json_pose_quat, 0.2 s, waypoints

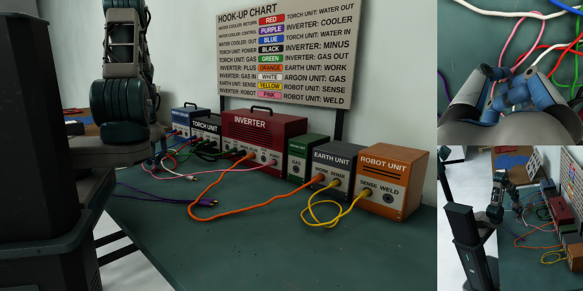R 412 -176 40, 18 1 -98, 2 -100 0, 4, tips 0 -11 157, -13 0 129, 0 12 158, 23 0 97. Base. Camera -619 -305 391, 95 -11 -28, -13 -99 -2
{"arm": {"position": [0.412, -0.176, 0.040], "rotation": [0.003, -0.996, -0.012, -0.092], "gripper": 0.004, "thumb": [0.000, -0.011, 0.157], "index": [-0.013, 0.000, 0.129], "middle": [0.000, 0.012, 0.158], "ring": [0.023, 0.000, 0.097]}, "base": [0.000, 0.000, 0.000]}

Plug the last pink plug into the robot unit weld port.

{"arm": {"position": [0.405, -0.178, 0.034], "rotation": [0.002, -0.995, -0.003, -0.102], "gripper": 0.003, "thumb": [0.000, -0.011, 0.158], "middle": [0.000, 0.011, 0.157], "ring": [0.024, 0.000, 0.099]}}
